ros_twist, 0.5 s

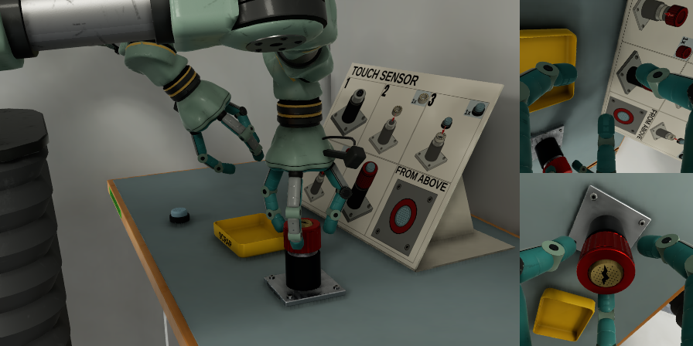R 527 -62 91, 0 1 -100, -100 5 0, 62, tips 0 -39 146, 34 20 147, -34 19 146. L 533 199 144, 62 -2 -78, 58 69 44, 60, tips 0 38 146, 33 -19 147, -33 -19 147. Base. Camera 191 -865 409, 31 91 -26, 94 -34 -4

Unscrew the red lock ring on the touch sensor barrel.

right_twist: {linear: {x: 0.000, y: -0.001, z: -0.001}, angular: {x: 0.00, y: 0.00, z: -2.08}}
right_gripper: {position: 0.062}
right_thumb: {thumb_x: 0.000, thumb_y: 0.000, thumb_z: 0.000}
right_index: {index_x: 0.000, index_y: 0.000, index_z: 0.000}
right_middle: {middle_x: 0.000, middle_y: 0.000, middle_z: 0.000}
left_twist: {linear: {x: 0.000, y: 0.000, z: 0.000}, angular: {x: 0.00, y: 0.00, z: 0.00}}
left_gripper: {position: 0.061}
left_thumb: {thumb_x: 0.000, thumb_y: 0.000, thumb_z: 0.000}
left_index: {index_x: 0.000, index_y: 0.000, index_z: 0.000}
left_middle: {middle_x: 0.000, middle_y: 0.000, middle_z: 0.000}
cmd_vel: {linear: {x: 0.000, y: 0.000}, angular: {z: 0.000}}
